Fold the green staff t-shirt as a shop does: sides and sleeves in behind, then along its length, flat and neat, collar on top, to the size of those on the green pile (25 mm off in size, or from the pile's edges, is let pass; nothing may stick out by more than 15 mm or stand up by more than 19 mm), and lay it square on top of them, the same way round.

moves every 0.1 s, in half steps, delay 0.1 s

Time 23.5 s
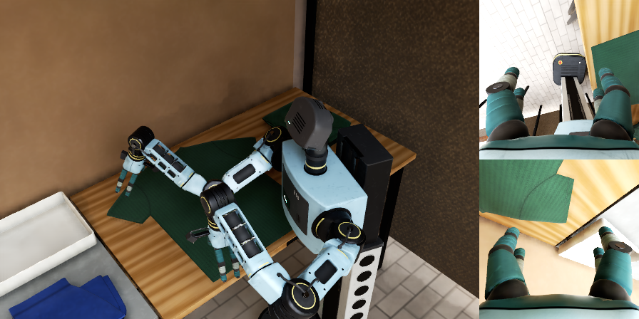C540 R387791574465593510478502403112t519434631i519566631m481566631r481434631e466779544 L475763462500600500469500595112t519566631i519434631m481434631r481566631e519740408

R506514483
R503506493496496498500
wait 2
R504498502
hold
R498500504t500503500i500497500m500497500r500503500 L501504507500502500500t500497500i500502500m500502500r500497500
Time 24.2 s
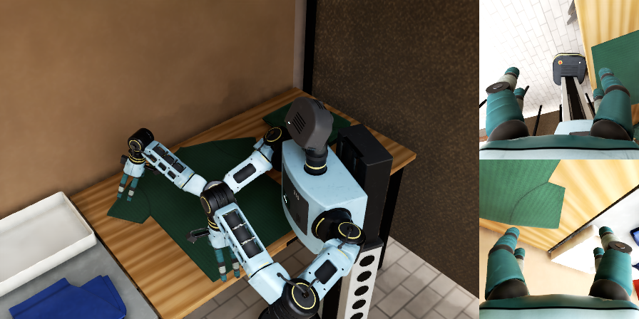C540 R387792572466594507480500402112t519434631i519566631m481566631r481434631e467779543 L475763462500600500469500595112t519566631i519434631m481434631r481566631e519740408

R484512511499500502500t500508503i500488504m500488504r500512504 L495522526500514500500t500493502i500511503m500511503r500489503e492492507
R469522521500502504500t500505500i500495500m500495500r500505500 L490544548500526500500t500495500i500505500m500505500r500495500e484484517
R459532528501502507500t500504499i500497499m500497499r500503499 L485558563500534500500t500496500i500504500m500504500r500496500e479478523
R456534529502502510500t500506498i500495498m500495498r500505498 L485564568500536500500t500498499i500501499m500501499r500499499e473488525
R459534528502502510500t500506501i500489502m500489502r500511502 L486564566502536501500t500497499i500502499m500502499r500498499
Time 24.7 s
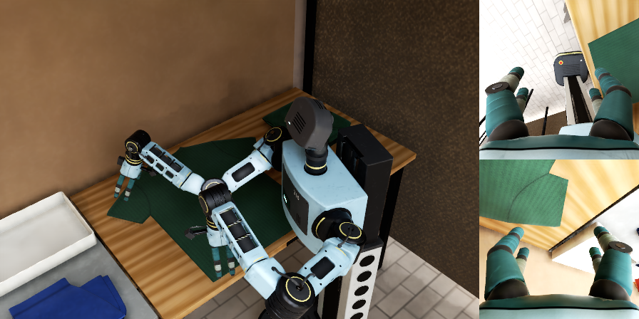C540 R381797576464593508479500402101t519442631i519559632m481559632r481441632e465779546 L473772471501600499486501599103t519559632i519440632m481440632r481559632e516737412

R460534526502502510500t500504500i500496500m500496500r500504500 L487564562501538503500t500496499i500503499m500503499r500497499
R463534525502502510500t500505500i500497499m500497499r500503499 L488564560502538501500t500496500i500503500m500503500r500497500
R463534523500502509500t500508499i500494498m500494498r500506498 L487564558502538501500t500495500i500510500m500510500r500491500
R466532522502502510500t500507501i500490501m500490501r500511501 L488564556502538501500t500494500i500505500m500505500r500495500
R469532521502502510500t500504500i500497500m500497500r500503500 L489562554501538503500t500493500i500511500m500511500r500489500
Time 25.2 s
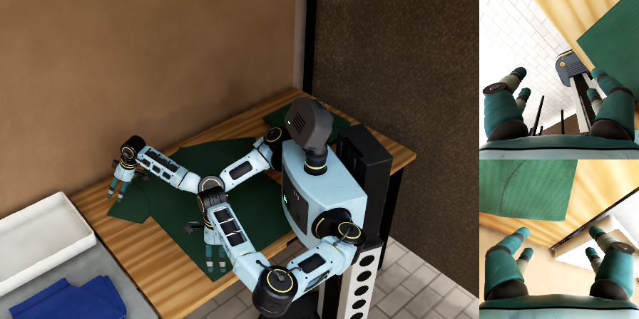C540 R372804581459591509478500402080t519452631i519549631m481549631r481452631e463780551 L469785483501600499513500599089t519553631i519448631m481448631r481552631e507742419

R472532518502502510500t500504500i500496500m500496500r500504500 L491562551501538503500i500504500m500504500r500496500
R475534517502502510500t500509499i500492499m500492499r500507499 L491562549502538501500t500494500i500510500m500510500r500490500
R478534514502502510500t500506500i500489500m500489500r500512500 L493562545502538501500t500495500i500504500m500504500r500496500
R483534514502502510500i500497500m500497500r500503500 L492562542502536501500t500495500i500509500m500509500r500491500
R485532513t500504500i500496500m500496500r500504500 L494562539502536501500t500495500i500504500m500504500r500496500
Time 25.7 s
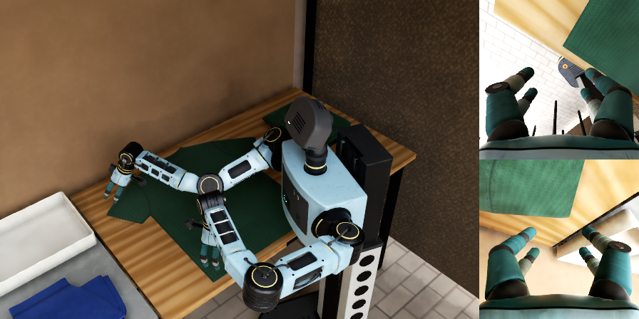C540 R366812584453588511477500403063t519460631i519539632m481539632r481462632e462782555 L467799494501600499540500592072t519544631i519457631m481457631r481543631e501748426

R486532511499500506500t500507499i500492499m500492499r500508499 L495560535501534503500t500495500i500504500m500504500r500496500
R487532510500500504500t500516497i500476495m500476495r500523495 L496560533501530503500t500495500i500504500m500504500r500496500
R489532510t500505499i500493499m500493499r500507499 L497560531501526503500t500495500i500504500m500504500r500496500
R490530508501502503500t500499500i500502500m500502500r500497500 L498560530502524501500t500495500i500504500m500504500r500496500
R490530507t500496502i500508502m500508502r500492502 L496560529502524501500t500494500i500508499m500508499r500492499
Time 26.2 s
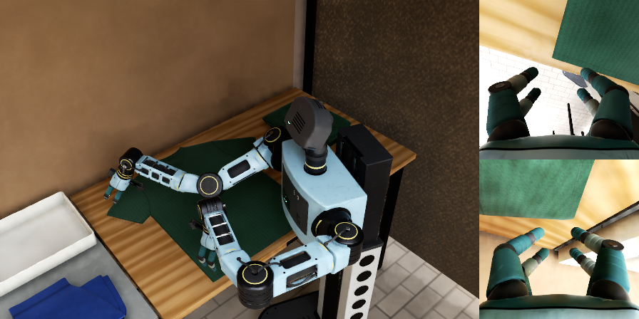C540 R362819587451586512476500403042t519469630i519527630m481527630r481472630e462783558 L465812501500600500559500581058t519537631i519463631m481463631r481537631e497754432

R490530507501502503500t500498501i500506501m500506501 L497560525502522501500t500485497i500523495m500523495r500477495
R492530507501500503500t500501500i500501500m500501500r500499500 L497558525502522501500t500497499i500505499m500505499r500495499
R495530506500500504500t500501500 L499558522499522502500t500492499i500511498m500511498r500489498
R497530503i500498500m500498500r500502500 L499558522501522503500t500503502i500493502m500493502r500507502
R499530502t500505499i500493499m500493499r500508499 L499558517501522503500
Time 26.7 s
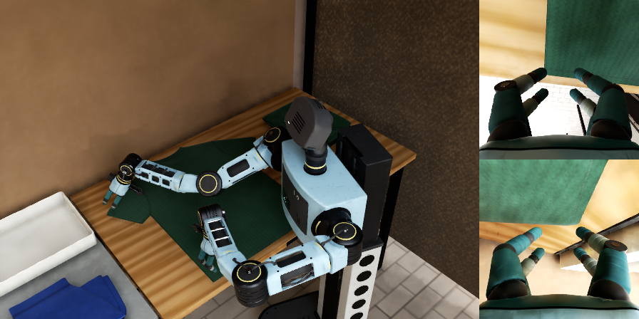C540 R360826588450586512476499403048t519468631i519532631m481532631r481468631e462784560 L464825507500600499572500570035t519527630i519476630m481476630r481524630e495760437

R500528500501502503500t500501500i500499500m500499500r500501500 L500552515502522501500
R502518501t500505499i500493499m500493499r500507499 L501536507
Rt500499501i500502501m500502501r500498501 L503518503t500501500
hold
hold
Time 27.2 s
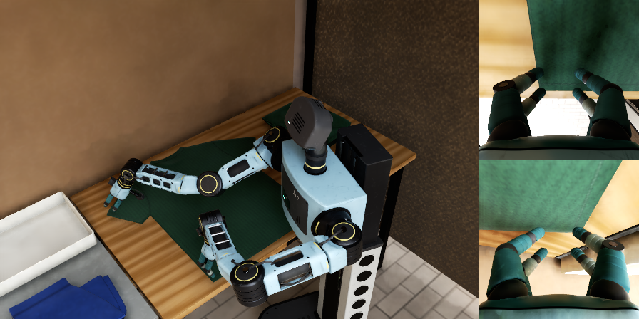C540 R360830589449585513475500403042t519470631i519529631m481529631r481472631e462785561 L464832509500600500578500562045t519530631i519470631m481470631r481530631e494763440

Rt500499500i500502500m500502500r500498500
hold
R503498499
hold
L503496497
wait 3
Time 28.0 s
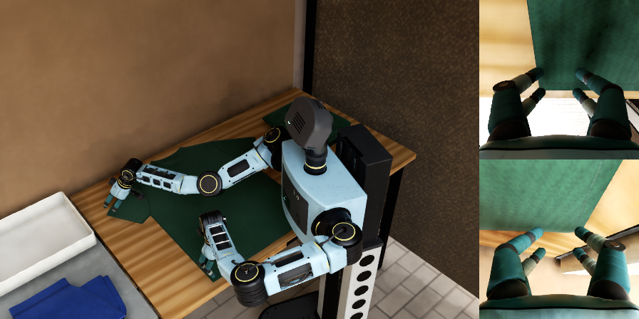C540 R360830589449585513475500403045t519469631i519530631m481530631r481470631e462785561 L464832508500600500578500563045t519531631i519470631m481470631r481530631e494763439

L503500499
R503502499 L503506499
R503508499 L503510499
R503512499 L503514499
R503514499 L503514499
R505512498 L503514499
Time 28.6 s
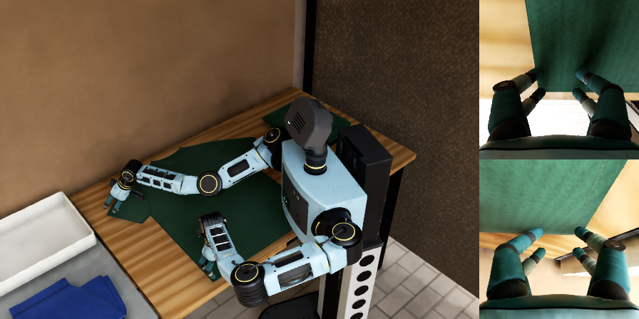C540 R359832589449585513475500403045t519469631i519530631m481530631r481470631e462785562 L464834508500600500578500563045t519531631i519470631m481470631r481530631e494764440

R505512498 L503514499
hold
L503506499
hold
hold
R502502501t500503499i500495499m500495499r500505499 Lt500497499i500505499m500505499r500495499
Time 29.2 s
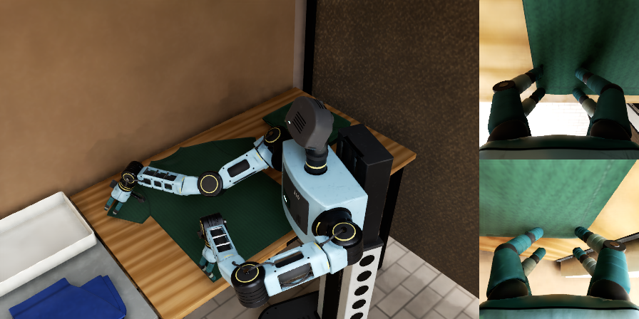C540 R360833589449585513475500403045t518469631i519530631m481530631r481470631e462786562 L464835508500600500578500563045t519530631i519469631m481469631r481530631e494765440

Rt500510498i500485497m500485497r500515497 L504506502t500490498i500515497m500514497r500486497
R503502503t500519494i500471490m500471490r500529490 L505506502t500482495i500528491m500528491r500473491
R503502503t500528490i500460481m500461481r500539481 L507504503t500474490i500538482m500538482r500462482
R502500505t500523491i500468484m500469484r500531484 Lt500477491i500531484m500532484r500468484
R505496504t500511497i500486495m500487495r500513495 L508500501t500488497i500514494m500515494r500484494
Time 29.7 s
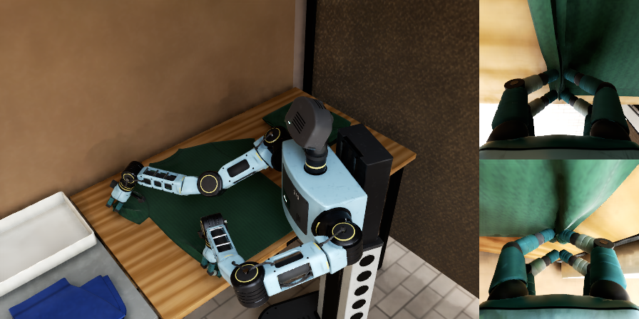C540 R360834589449585513475500403000t518488625i519505623m481505623r481495624e462786562 L465836509500600500578500563000t519512626i519495623m481492625r481509625e494765440

R505496504t500505501i500496501m500495500r500505500 L508498501t500495501i500504501m500508499r500491499
R505498504t500503502i500499502m500498502r500502502 L507498503t500497501i500502501m500505500r500494500
R504498506t500502501i500501502m500500502r500500502 L507498503t500498501i500501502m500504500r500496500
Rt500501501i500501502m500500502r500500502 Lt500499500i500500501m500503500r500498500
R504500506t500500501i500502502m500502502r500499502 L505500502t500500501i500498502m500501501r500499501
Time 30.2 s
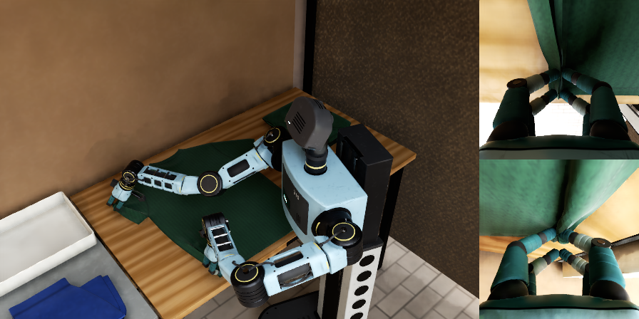C540 R360834591449585513475500403003t518489629i519508627m481507628r481493628e462786562 L466836510500600500578500563002t519511628i519493627m481490628r481509628e494765440

R504500506t500501501i500500501m500500501r500500501 L507500503t500499500i500500501m500503500r500498500
Rt500502500i500498500m500499500r500501500 L507502503t500495499i500505499m500508498r500493498
R504500506t500503499i500496499m500496499r500504499 L507502503t500493497i500509496m500512495r500489495
R504500506t500507497i500490496m500490496r500510496 L507502503t500488495i500517491m500519490r500481490
R504500506t500509496i500486494m500487494r500513494 L507502503t500485493i500521488m500523487r500477487
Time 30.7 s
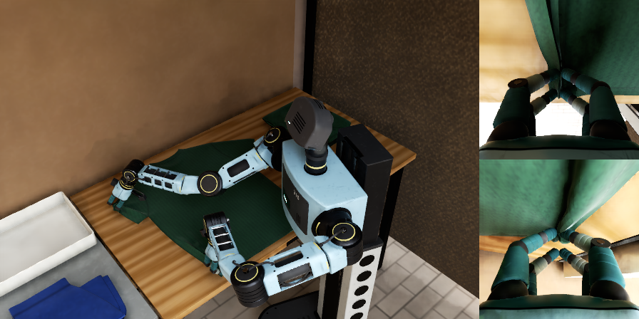C540 R360834592449585513475499403001t518490629i519508628m481506628r481494628e462786563 L467836510500600500578500563000t519510629i519493627m481491629r481508628e494765441

R504498506t500515493i500478488m500479488r500521488 L507502503t500480489i500528482m500530480r500470480
R504498506t501519490i500473483m500474483r500526483 L507502503t500478488i500530480m500532478r500468478
R504500506t501523487i500469478m500470478r500530478 L507500503t500478487i500530478m500533477r500468477
R504500506i500468477m500470477r500531477 L507502503m500533476
Rt500523486r500531476 L505502502t500477487i500531478r500467476
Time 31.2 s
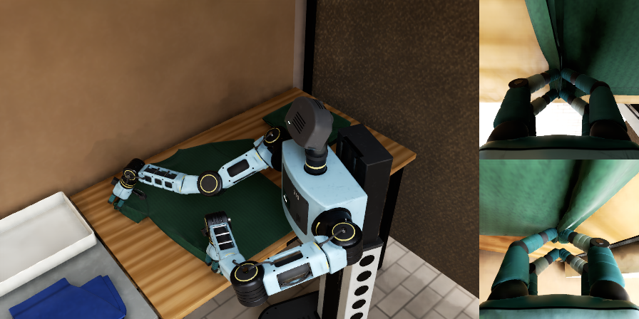C540 R361834593449585513475500403000t518491629i519507628m481505628r481495628e462786563 L468836511500600500578500563000t519510629i519494627m481492628r481508628e494765441

hold
hold
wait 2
R509484504500502500500e504504502 L504498502
R515470511500506500500 L504496502
R522458514500508500500 L505492502
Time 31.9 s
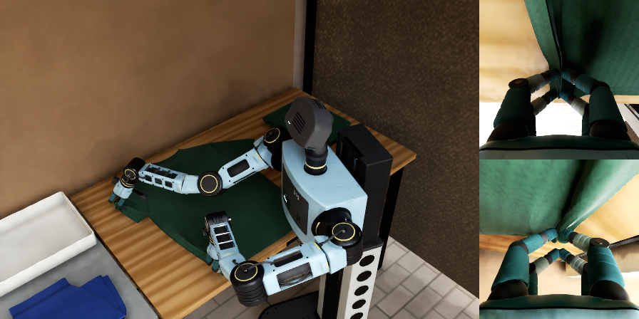C540 R362832594449585513474500404000t518490629i519506628m481505628r481495628e463787563 L468835512500600500578500562000t519510629i519494627m481492628r481508628e494765441

R523454517500510500500 L506490501
R526454516500510500500 L508490501
R527456519502510501500 L508490501
R529458519502510501500 L507490503
R529460519500510500500 L507490503
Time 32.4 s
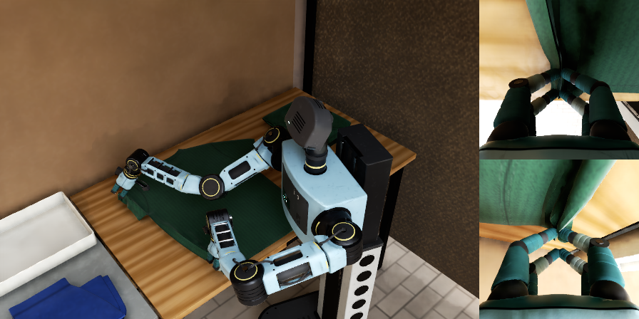C540 R367823598450585517467500406000t518490629i519506628m481505628r481495628e464788559 L469834512500600500578500563000t519510629i519494627m481492628r481508628e494764441

R530460522500510500500 L507492503
R530460522500510500500 L507492503
R531462523501512498500 L507492503
R531464523501514498500t501524486 L507492503
R533464524501516498500 L507492503
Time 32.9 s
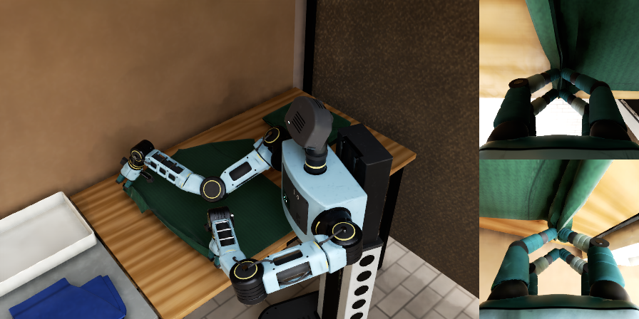C540 R372815603452585521459500409000t518490629i519506628m481505628r481495628e465788557 L470832513500600500578500563000t519510629i519494627m481492628r481508628e494764441

R535464524498516499500 L507492503
R537464525498518499500m500469477e499500502 L509492504
R538466528499518497500 L511492505
R538468528499518497500 L511494505
R540468529499518497500 L511494505
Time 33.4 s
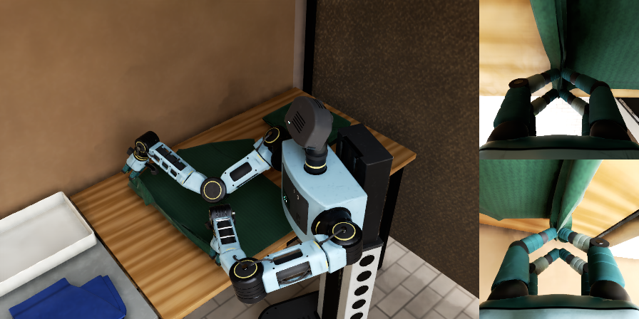C540 R380808609456586526448499414000t518490629i519506628m481505628r481495628e465788556 L471831514500600500578500563000t519510629i519494627m481492628r481508628e493763442

R542468530501518498500 L511494505
R543468530501518498500 L510494507
R545468531499518497500 L512494508
R544470533499518497500 L512494508
R546472534499518497500 L513494506
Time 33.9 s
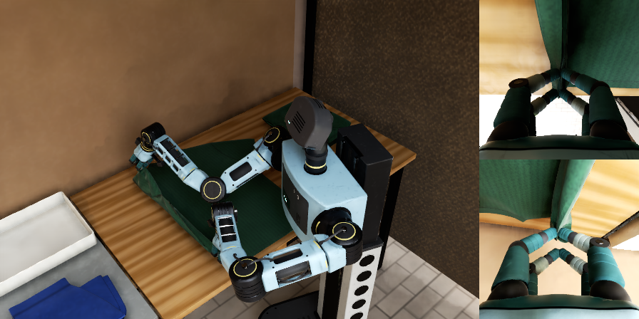C540 R389802616460586531438499422000t518490629i519506628m481505628r481495628e465787556 L473829516500600500578500563000t519510629i519494627m481492628r481508628e493763443

R544474533501518498500 L513494506
R533480524
R519488511500508500500
hold
R503498499
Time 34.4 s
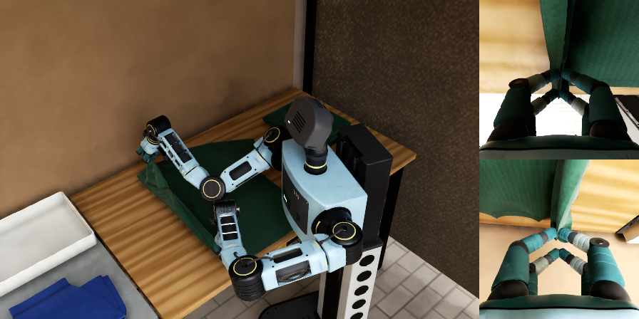C540 R394798621463587534431499427000t518490629i519506628m481505628r481495628e464786556 L475829517500600500578500563000t519510629i519494628m481492628r481508628e493762443

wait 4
R503496497
hold
R505496498
hold
hold
hold
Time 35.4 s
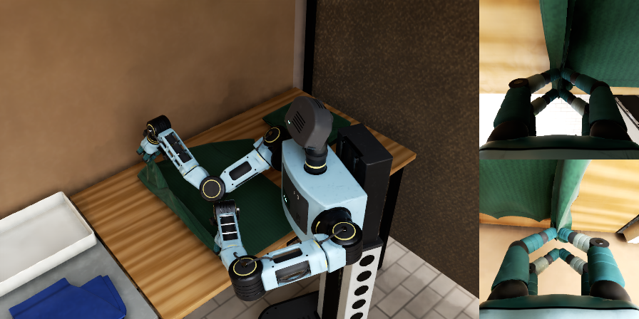C540 R395798621464587534431499428000t518490629i519506628m481505628r481495628e464786556 L475829517500600500578500563000t519510629i519494628m481492628r481508628e493763443

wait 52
R512508508497504501500 L504500502499500502500
R523518517495508502500e505514509 L507502503498500504500
R533526524493510501500 L509502504497500503500
R537526525493512501500 L509502504497500503500
R537526525493512501500 L509502504496500505500
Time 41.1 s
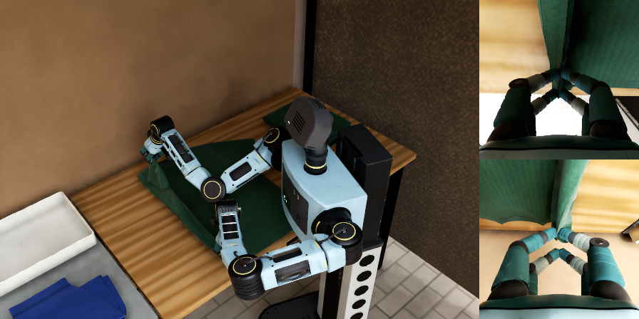C540 R400803625465588533427496432000t518490629i519506628m481505628r481495628e466789557 L476829518499600498578502563000t519510629i519494628m481492628r481508628e493762444

R535528524492512503500 L509502504
R534528526492512503500 L509502504498500505500
R534530526492512503500 L509502504498500504500
R534528526493512501500 L509504504498500504500
R533528524493512501500 L509504504497500503500
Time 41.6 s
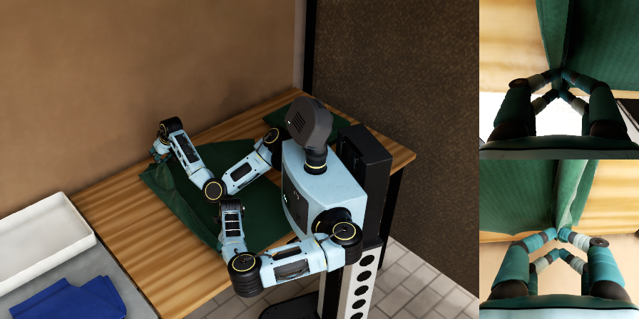C540 R406809630466589530422491439000t518490629i519506628m481505628r481495628e467792558 L477830519496600496578506562000t519510629i519494628m481492628r481508628e492762446

R533528524492514503500 L509504504496500505500
R533530524492514503500 L509502504
R533530524491512500500 L509502504498500505500
R533530524491512500500e505514513 L509502504
R533530524493512501500 L509504504498500505500
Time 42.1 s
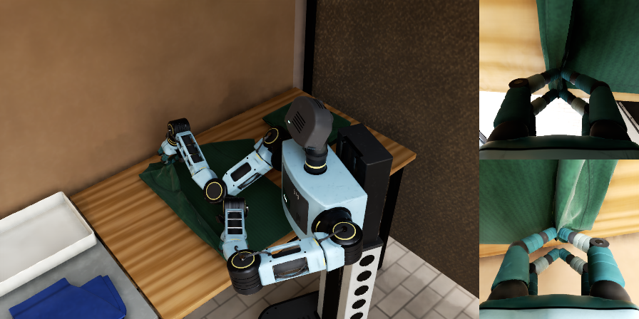C540 R413816636467590528416486447000t518490629i519506628m481505628r481495628e468794559 L478831520493600494578509562000t519510629i519494628m481492628r481507628e492762448

R533530524493514501500 L508504506
R532530521493512501500 L508502506496500505500
R532530521492512499500 L509502504
R532530521492512499500 L509502504496500505500
R531530523493512501500 L509504504
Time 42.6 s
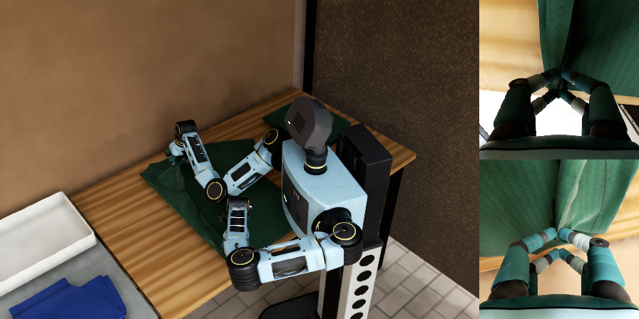C540 R419823641470592525412483456000t518490629i519506628m481505628r481495628e469796562 L480832521490599492577513562000t519510629i519494628m481492628r481507628e491762451

R531530523493514501500 L509504504496500505500
R531530523493514501500 L509504504
R532532521493512501500 L509502504497500503500
R530530520494512499500 L509502504498500504500
R522520514496508500500
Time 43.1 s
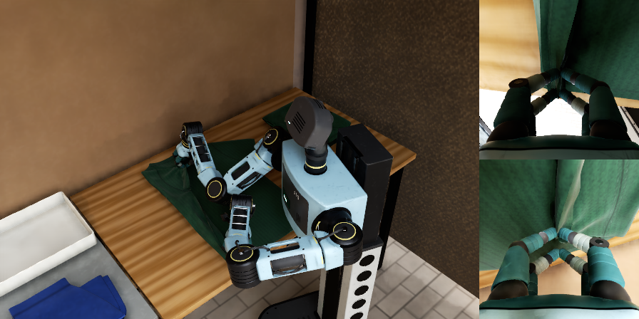C540 R425830646471593523408480465000t518490629i519506628m481505628r481495628e470797564 L481833522487599489577517562000t519510629i519494628m481492628r481507628e491762453

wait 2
R503498499
Li500531477
hold
R504498500499500497500t500519490i500474483m500475483r500525483 L504500500t500481490i500526483m500528482r500473482
R508498501500502496500t500514494i500481490m500482490r500518490 L509500504501500498500t500484492i500522487m500524486r500477486
R513500501499502493500t500512494i500483491m500485491r500515491 L513500506502500496500t500486493i500519489m500522488r500479488
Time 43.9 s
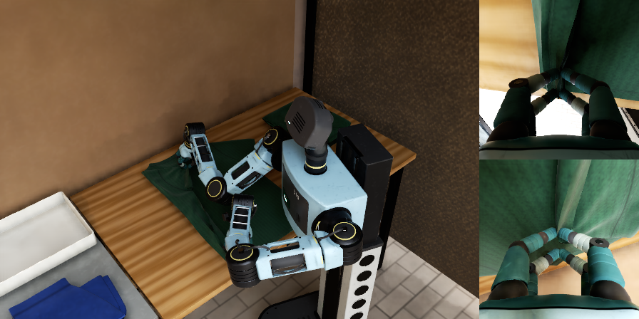C540 R426831646472593523408481466000t518490629i519506628m481505628r481495628e470797565 L481833522487599489577517562000t519510629i519494628m481492629r481508628e491762453

R514500502499502493500t500505498i500493497m500495497r500505497e505506509 L512498508504500495500t500494497i500509496m500511495r500490495
R516500503500502491500t500493501i500509502m500510502r500490502 L512498508504500495500t500507501i500492502m500494501r500507501
R515500505500502491500t500489502i500514503m500515503r500485503 L512498508505500494500t500511502i500486503m500488502r500513502
R515500505500502491500t500484502i500520503m500518503r500482503 L515500507505500494500t500516502i500479503m500482502r500518502
R514500502500502491500t500489501i500515502 L515500507505500494500t500511502i500484502r500515502
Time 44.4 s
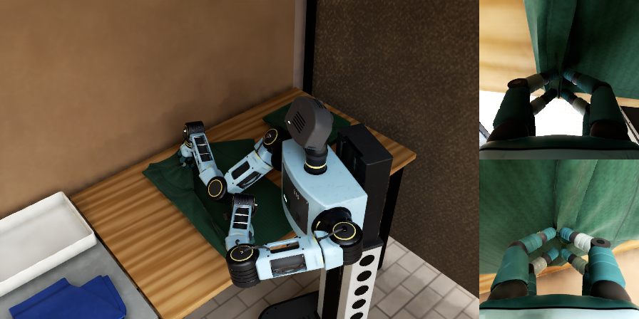C540 R429831647478595523406486468014t518483630i519514630m481514630r481486630e470798567 L484833524491599492577512562014t519517630i519486630m481485630r481515630e491763453

R514498502500504491500t500491500i500511500m500511500r500489500 L515500507504500495500t500510501i500487501m500488501r500512501
R514498502500504491500t500495500i500507500m500508500r500492500 L512500508504500495500t500505500i500494500
R515498505500502491500t500492500i500508500m500509500r500491500 L512500508504500495500t500507500i500492500m500492500r500508500
R515500505500502491500m500507500r500493500 L512498508504500495500t500505500
R514500504 L513498506504500495500m500496500r500504500
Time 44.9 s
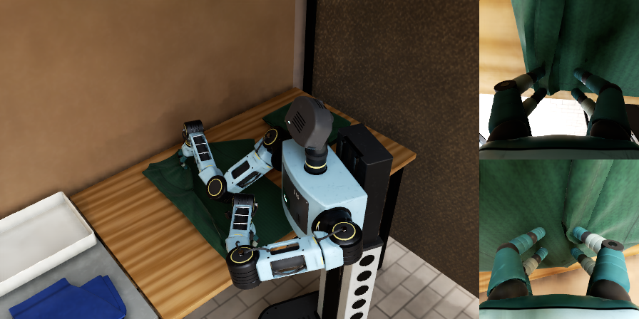C540 R432831648485596523405492470043t518470631i519530631m481529631r481471631e470798568 L486833526494600495578507562044t519530631i519470631m481470631r481530631e491764453

hold
hold
hold
hold
R504500500498502495500 L502500501504500495500
R507500499494502489500 L504500502508500493500
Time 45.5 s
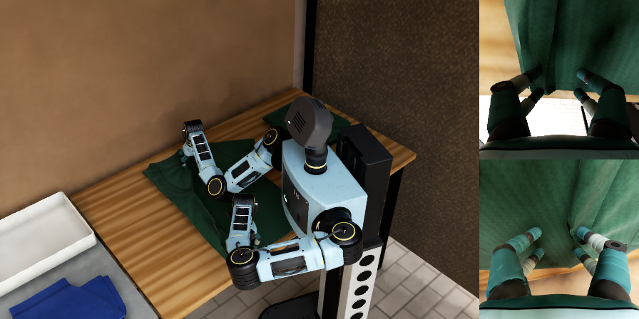C540 R433832649487597523405494470049t518467631i519533631m481533631r481467631e470798568 L487833527496600497578505562050t519533631i519467631m481467631r481533631e491765453

R509502500491502485500 L505500502509500489500
R511502500489502484500 L508500501510500487500
R513502501489502486500 L509500504511500485500
R513500501490502487500 L509500504511500485500
R514500502493502490500i500501500 L511500505509500489500
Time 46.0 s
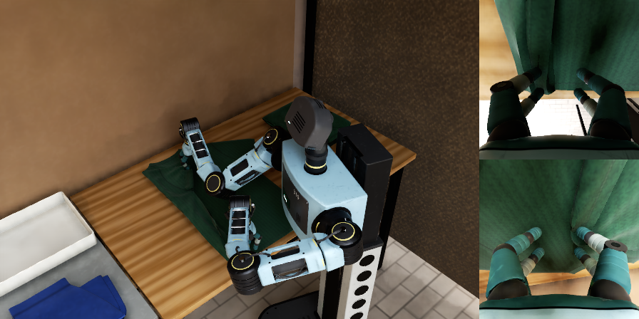C540 R435833649499599516404503472050t518467631i519533631m481533631r481467631e468796573 L488833528506600505578492562050t519533631i519467631m481467631r481533631e492768450

R514500502495502491500 L511502505
R516500503 L512500508503500497500
R516500503498500495500 L514500508502500496500
R519498502i500499500 L516500509502500496500
R519498502497500497500 L516500509503500497500
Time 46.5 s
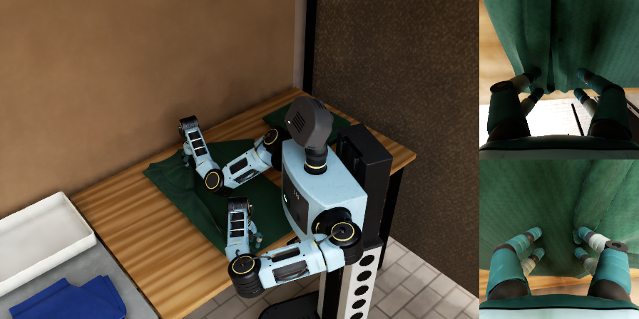C540 R438833649503599513404507472051t518467631i519534631m481533631r481467631e468796575 L490833529510599507577488562050t519533631i519467631m481467631r481533631e492769450

R521498503497500497500e494492499 L516500509503500497500i500501501
R521498503498500495500e492490499 L517500510503500497500
R523500504i500498500e492492499 L519500511503500497500
R523498504498500495500 L518500513503500497500
R524498504 L520500513504500495500
